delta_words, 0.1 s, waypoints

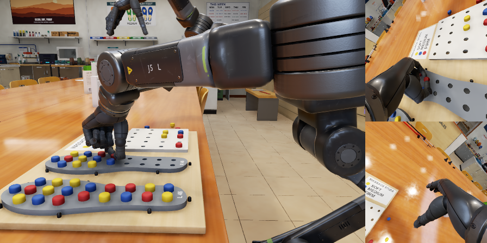R -180 -93 900, 0 100 0, -100 0 6, 96, tips 15 -12 123, 21 106 124, 4 106 125, -13 107 122, -28 104 102. L -150 210 544, 0 100 0, 61 0 -79, 4, tips 18 -33 106, 18 -59 109, 7 -45 63, -10 -43 56, -22 -42 51. Camera 230, 0 22 97, 100 -1 0

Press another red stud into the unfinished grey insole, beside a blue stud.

R left 1 down 1 L right 1 down 8 near 1 tipaway 0 close 4t500494498i501507497m500500500r500500500l501501501
